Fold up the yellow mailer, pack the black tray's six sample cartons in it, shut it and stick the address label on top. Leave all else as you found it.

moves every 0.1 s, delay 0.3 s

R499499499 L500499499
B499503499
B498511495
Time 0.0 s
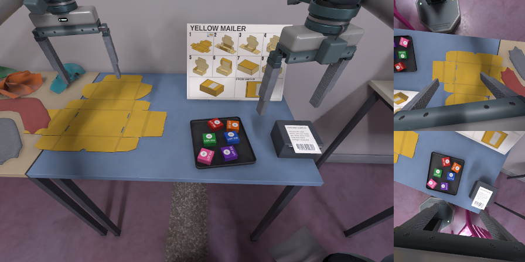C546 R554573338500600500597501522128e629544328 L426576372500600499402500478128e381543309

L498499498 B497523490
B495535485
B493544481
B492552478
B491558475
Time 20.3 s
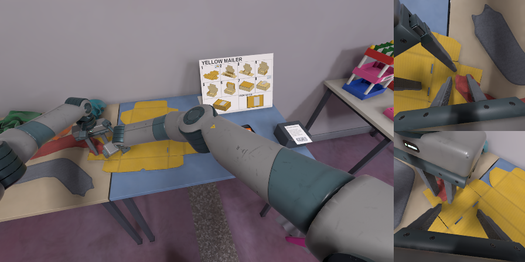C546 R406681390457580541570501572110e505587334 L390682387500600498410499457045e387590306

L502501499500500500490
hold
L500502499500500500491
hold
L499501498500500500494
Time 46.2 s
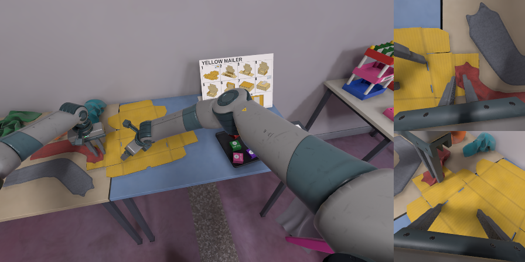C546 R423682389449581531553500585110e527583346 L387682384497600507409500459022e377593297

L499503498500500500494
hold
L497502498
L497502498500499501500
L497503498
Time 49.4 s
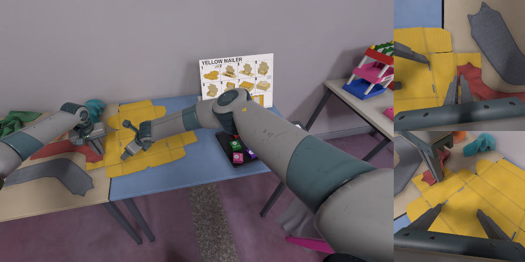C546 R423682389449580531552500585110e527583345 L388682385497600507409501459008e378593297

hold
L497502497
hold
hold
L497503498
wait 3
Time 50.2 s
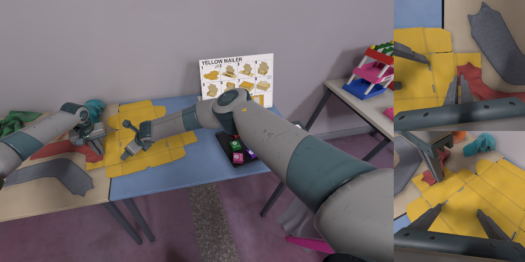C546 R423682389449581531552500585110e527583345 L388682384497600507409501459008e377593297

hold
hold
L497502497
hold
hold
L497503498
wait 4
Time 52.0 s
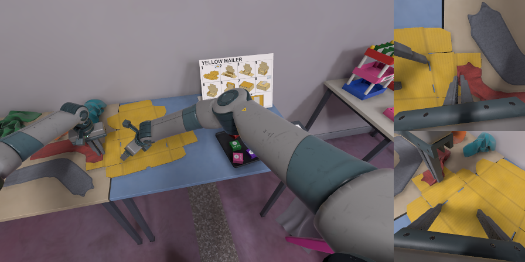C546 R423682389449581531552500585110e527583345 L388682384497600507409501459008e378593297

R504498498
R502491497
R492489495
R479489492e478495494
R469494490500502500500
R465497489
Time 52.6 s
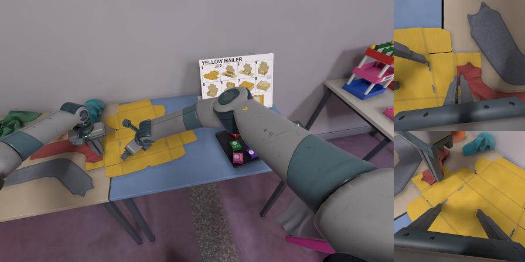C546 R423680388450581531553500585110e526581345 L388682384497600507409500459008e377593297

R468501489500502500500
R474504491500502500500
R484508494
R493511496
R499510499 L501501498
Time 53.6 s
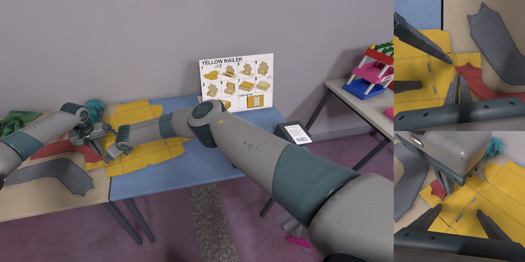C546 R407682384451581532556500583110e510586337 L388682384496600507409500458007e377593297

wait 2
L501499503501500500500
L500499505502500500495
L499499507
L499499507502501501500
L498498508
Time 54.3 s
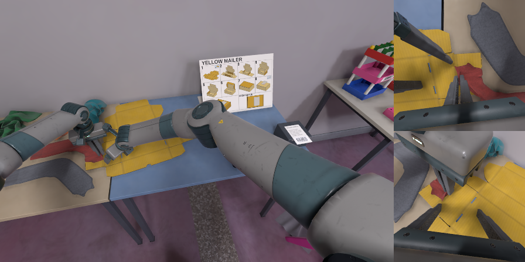C546 R407682385451581533556500583110e510586338 L388682385496600508409500458006e378593297

L498498509503500501500
L497497510503500501500
L497497510504500501500
L497498510504500501500
L496497510504500501500
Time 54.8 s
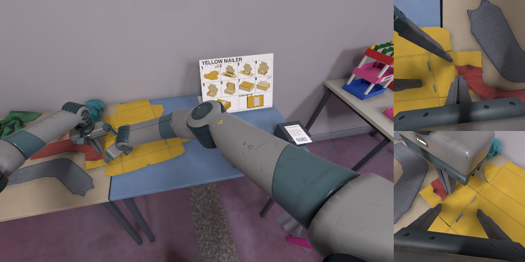C546 R406681385451581533557500582110e510586337 L387682387496599509409500459003e379593299

L496498510504500501500
L496497511505500501500
L496497511505500502500
R501499499500500500500 L501500499500500500500
hold
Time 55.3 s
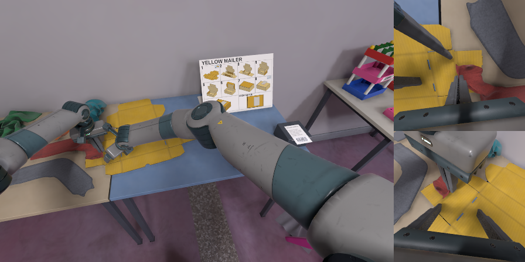C546 R406681386451580534557500582110e510586337 L386682390495599511408500460003e380593300

hold
hold
hold
hold
R505492495
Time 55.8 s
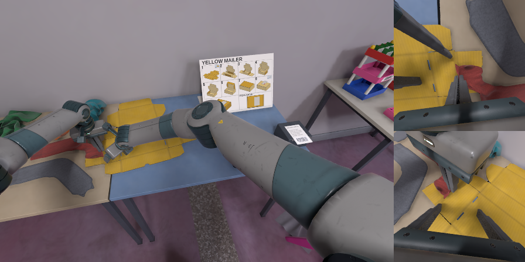C546 R406681385451580534557500582110e510586337 L387682390495599511408499461003e381593299

R508483490
R512468484502499500500
R512460479505497498500
R508462476512494496500e510470512 L501501498
R500471475519490493460e495477503 L501500498
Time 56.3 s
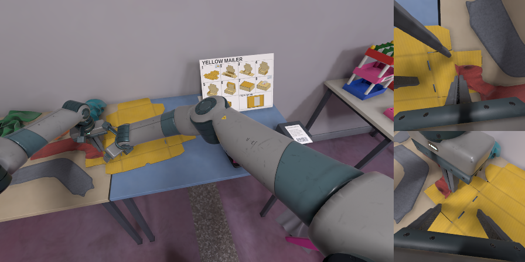C546 R408676383451580534557500582110e515582340 L387682389495599511408499461003e381593299

R493481476526487491460e483487495 L500497498
R489487477531484490460e481503491 L500493498
R488489477533483490474e483515489 L500488498
R488490477534483490500e486527487 L501485498
R487488477534484490500e492535486 L502482498
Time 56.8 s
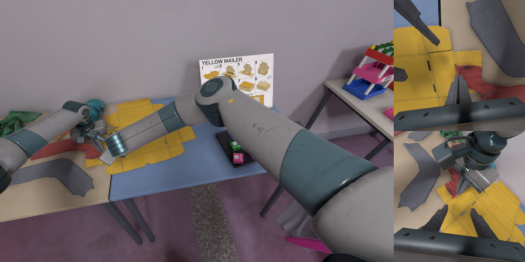C546 R408665373452572550542468585062e514573342 L387681389495599511408500461003e380592299

R487489476534484490500e494541484 L503481497
R486489476533484490500e497543483 L502481497
R487491478532484490500e499542483 L501482498
R491493482526488492500e500529487 L501484498
R495494488518491495500e500521491 L501486498
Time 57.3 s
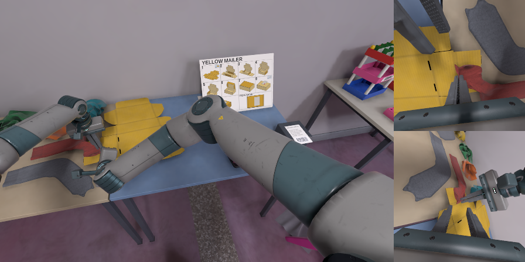C546 R402660363446549569512424564044e510587336 L387674388495599511408500461003e377589297

R498496493510495497500e501511495
R500498497
hold
hold
hold
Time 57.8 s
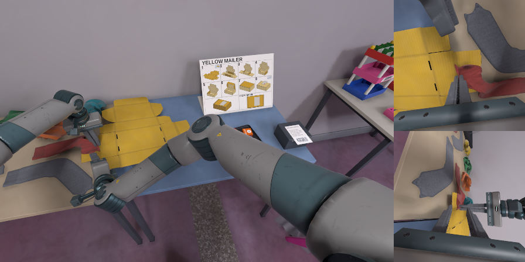C546 R399658358441536572498410543044e511595333 L387670388495599511408500461003e375587297

hold
hold
L501497499
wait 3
R504499496503500502506 L502495499
R507500492505500505500 L502492500
R511502486508500508500e509527491 L502488500
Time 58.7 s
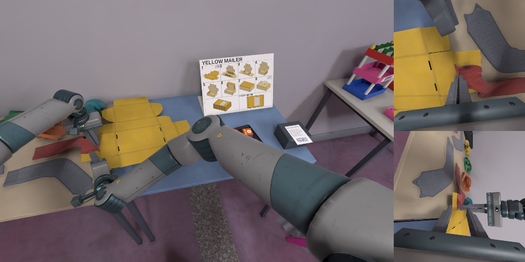C546 R399658358440535572498410543044e511595333 L387669388495599511408500461003e375587297

R514503481510500510500e514538486 L502486499
R517503479512500511500e514540483 L502485499
R517503479513500511500e514539481 L501484499
R515502482511501510500e512534482 L501484499
R511502485509501508500e509528484 L502484499
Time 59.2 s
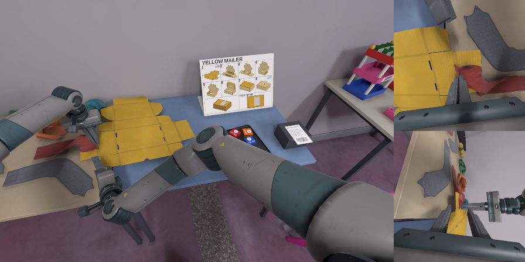C546 R403659352437520575509406532050e515606329 L387665388495599511408500461003e374585297

R507500490e505517489 L502483500
L502483500
R502499499 L501485500
L501489499
L501492500
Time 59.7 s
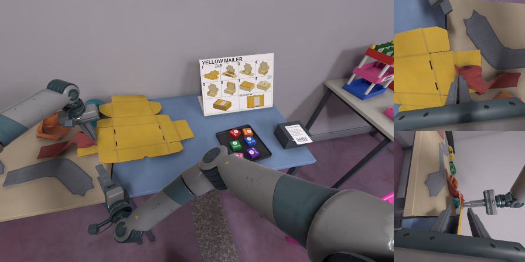C546 R408660347437505577518404521050e519617324 L387659388495599511408500461003e373583297

hold
hold
hold
hold
R503495504502500499500
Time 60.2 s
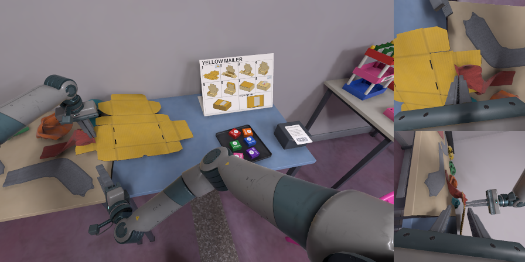C546 R408661347437504577519404521050e519617323 L387656388495599511408500461003e373581297

R505492509504500499500
R507489516506501498500
R506489520506501498500
R498491523504501498500
R489495524e489491502
R481497526
R479499528
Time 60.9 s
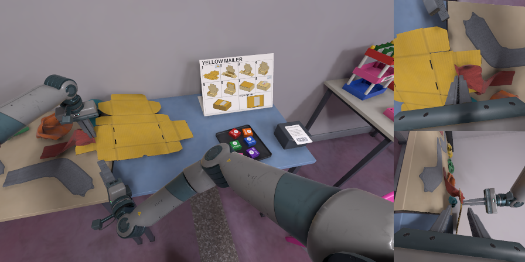C546 R409658352437501578517403515050e520615326 L387656388495599511408500461003e373581297

R479499528
R481499527500500500500
R483498523
R486498519e483494493
R489498515
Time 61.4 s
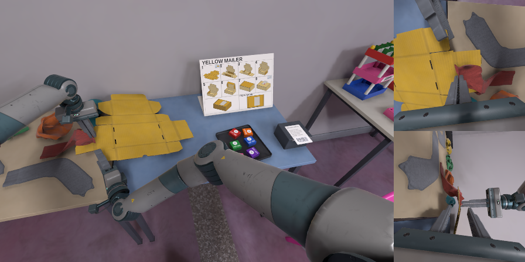C546 R401657364438500578516402513050e515612325 L388656388495599511408500461003e373581297

R492498512
R496499507
hold
hold
hold
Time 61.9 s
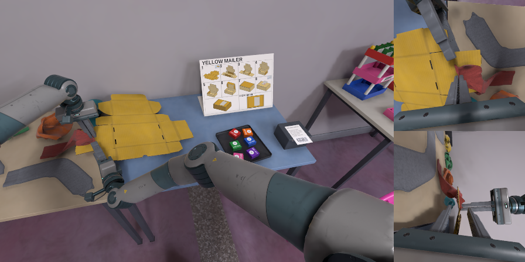C546 R394657373438500578516402513050e508610322 L388656388495599511408500461003e373581297

R501499499500500500475
hold
hold
hold
R502498499500500500475
hold
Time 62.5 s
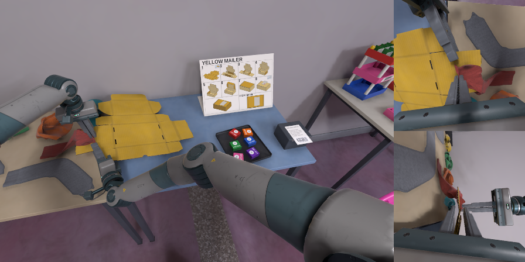C546 R394657373438500578516402513025e508610322 L388656388495599511408500461003e373581297

hold
hold
R501499499
hold
hold
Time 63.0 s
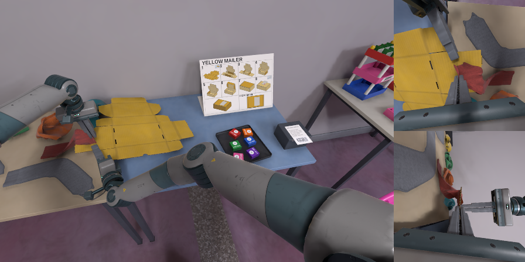C546 R394657373438500578515402513003e508610322 L388656388495599510408499461003e373581297

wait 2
R502499498
R503499496
R503499494e504507498
R504499492e505509497
R504499491e506510497 L501498500
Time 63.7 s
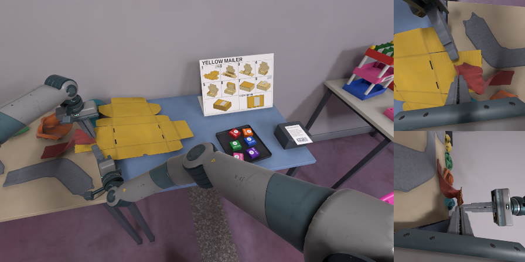C546 R394657373438500578515402513003e508610322 L388656388495599510408499461003e373581297

R504498490
R504498489 L499497502503500500500
R504498489 L499497503
R504499487
R504499486
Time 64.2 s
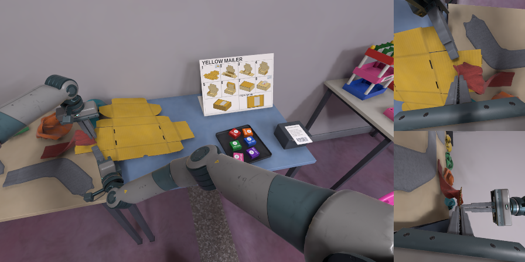C546 R395657372438501578515402513003e510613321 L388656387496600509408499461003e373581297

R505499485
R505499484
R506500483
R506500482
R505500481
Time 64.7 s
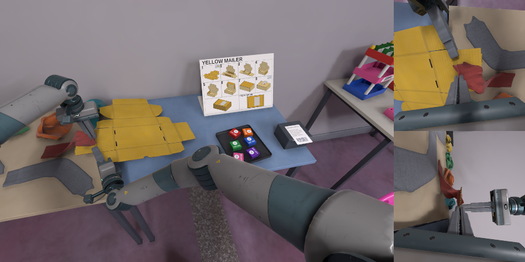C546 R396656370438501579515402513003e511613322 L389656386497600508408500461003e373581297

R505499481
R505499480
R506499480
R506499479
R506499479
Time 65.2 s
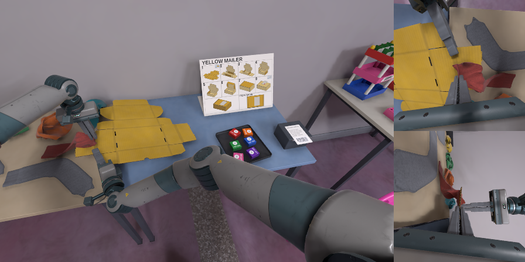C546 R397656368438501579515402513003e512614322 L389656386497600507408500461003e373581297

R506499478
R506499478
R501499500500500500500 L501498499501500500500
hold
hold
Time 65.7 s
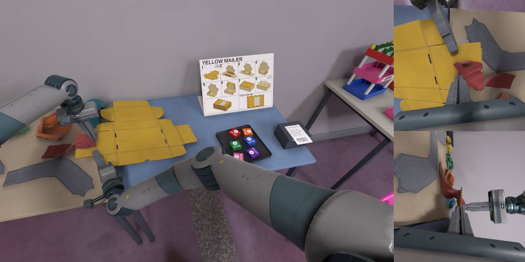C546 R398656366439501579515402513003e513614322 L390656385498600507408500461003e373581297

hold
hold
R502498497
hold
hold
hold
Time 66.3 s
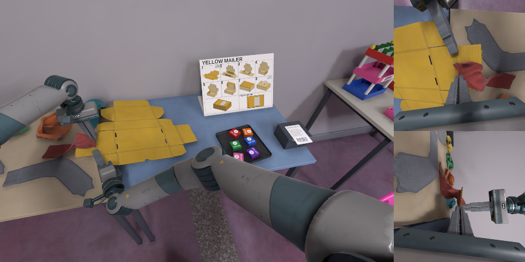C546 R398656367439502579515402514003e513615322 L390656385498600507408501461003e372581297

R503498495
R504498493
R504498491
R504498490
R504498489
R505498487
R505498486
R506498485
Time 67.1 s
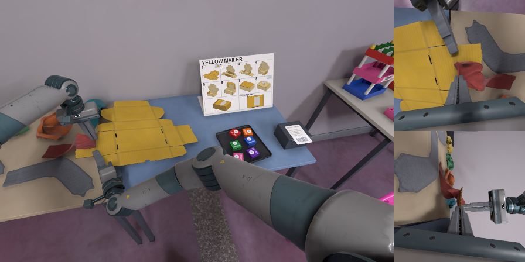C546 R398656366439502579514402514003e514615322 L390656385498600505408501461003e373581297

R506498484
R506499483e501502499
R506499482
R506499481
R506499479
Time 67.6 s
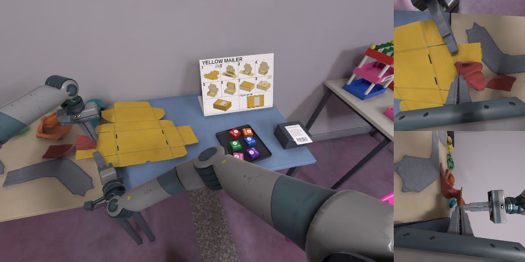C546 R399656364439502579514402514003e515615323 L391656384499600504408501461003e373581297

R507499478
R507499477
R507499476
R508499476
R508499475
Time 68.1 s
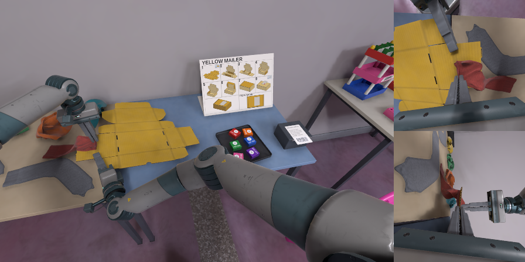C546 R400656363439502579514402514003e515615323 L392656383500600502408501461003e373581297

R501499499500500500500 L501498499501500500500
R499499500500500501500
hold
hold
hold
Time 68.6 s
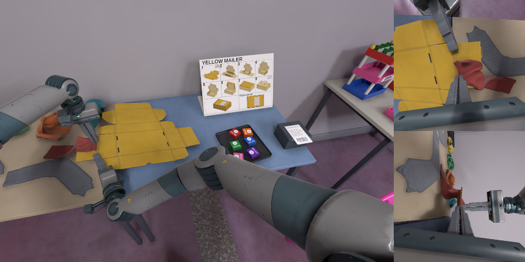C546 R400656363439503580514402514003e515615322 L392656382501600501408501461003e373581297

hold
R501498496501499500500
R500499496501499501500 L499499501
L497499500
L494498499
L493498498
R502498496 L492497498
L491497498
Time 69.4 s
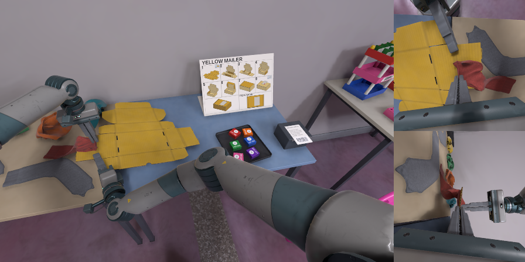C546 R400656362439502579515402514003e515616322 L392657382501600502408501461003e372582297

L490497498
L489498498
L489498498
L488498498
L487498497
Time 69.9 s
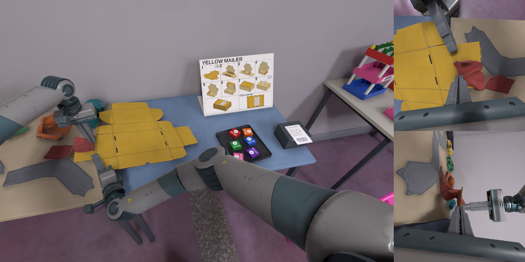C546 R399656362437502577515402514003e515615323 L390656381502600502408502461003e371582295

L486498497
L485498497
L484498497
L483498497
L482498497
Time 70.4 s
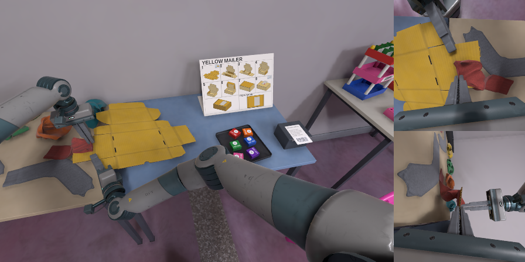C546 R398656361435502576514402514003e516615323 L388656380503600502408503461003e370582294

L483498497
L482498497
L482498498
L483498498
hold
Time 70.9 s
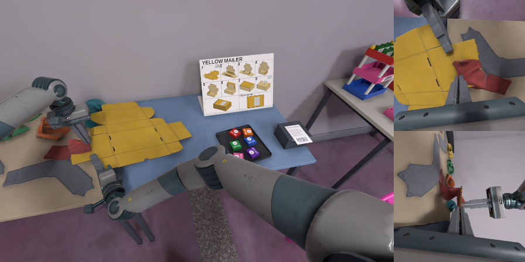C546 R397656361435502576514402515003e516615323 L386656379503600502408504460004e369581293

L485498499
hold
hold
hold
hold
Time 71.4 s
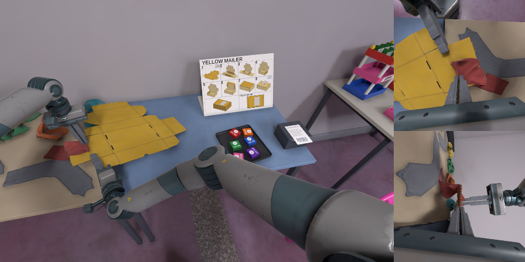C546 R397656362436502577514402515003e515615323 L383655379504600501408504460005e368581292

R511500498 L491499502
R512500497 L494499505
R512500496 L497498507
R511500494 L498498508
R509500492 L499498509
R508499491 L499498509
R507499489501500501500 L500497510
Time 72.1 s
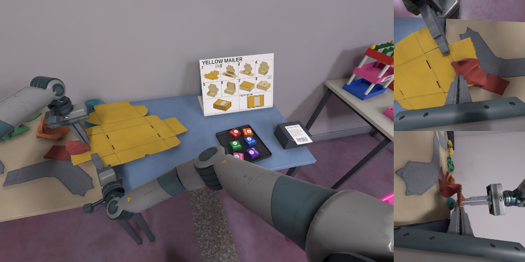C546 R398656362437502578514402514003e515615323 L385656380503600501408503460004e369581294

L501497511
R505499486 L503497512
R504499484 L504497512
R503498482 L504497512
R502498481 L505496513
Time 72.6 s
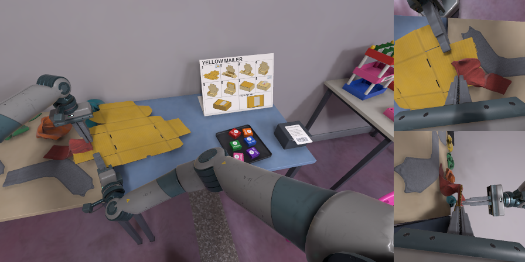C546 R400656363441503581514402514003e515616322 L387656382502600499408501460003e373581297

R501498480 L506496513
R503499483 L509497511
R500499483 L509497511
R499498482 L510497511e507497508
R499498482 L511496511
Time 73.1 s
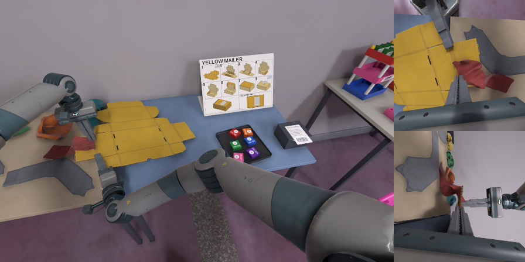C546 R402656362442502582515402513003e515617321 L390656383501600499408500461003e375581299

R499498482 L511496511
R497498481 L512496512
R497498482 L513497510
L510497509
hold
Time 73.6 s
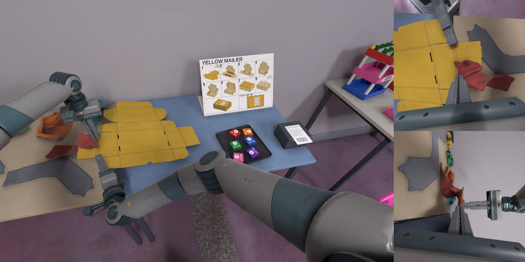C546 R403656361443502582515402513003e516618321 L393656385500600499408499461003e377580301

hold
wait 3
R497499489500495501500 L503496505
R498499492501497501500 L503496504502500500500
R498499494e498498501 L502497502
R499498496501498500515 L502497501501500500500
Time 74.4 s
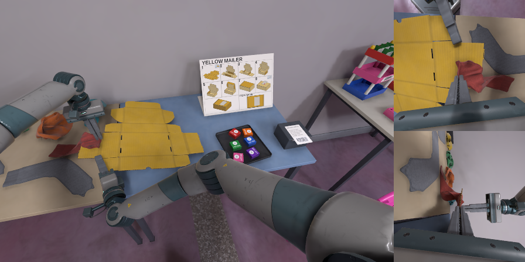C546 R403656360443501582515402512003e516618321 L395656386500600499408500461003e378581302

R499498496501498500510
R501498498 L501499499500500500500
hold
R501498501
R498498503
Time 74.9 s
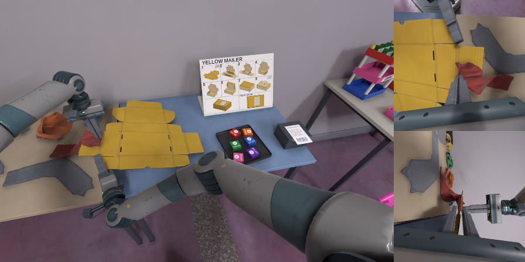C546 R402657360442500582516402512012e515618321 L395656386500600500408500461003e378581302

R495497507 L501498499499500500500
R492497510
R492497512499500499500 L501498499
R492498512
R493498510500500499500
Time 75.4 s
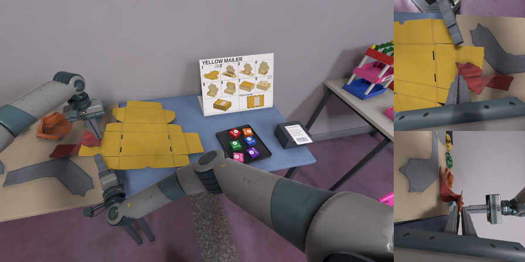C546 R401656362441500581516402511013e514617321 L395656386500600499408500461003e379581303

R496498506
hold
hold
hold
R501499500500500500487
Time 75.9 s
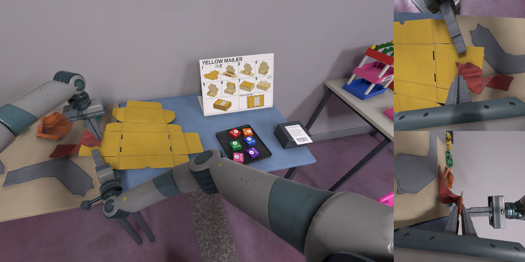C546 R397656366441501581515402511013e512616320 L395656386500600499408500461003e379580303

hold
hold
R501498499
hold
hold
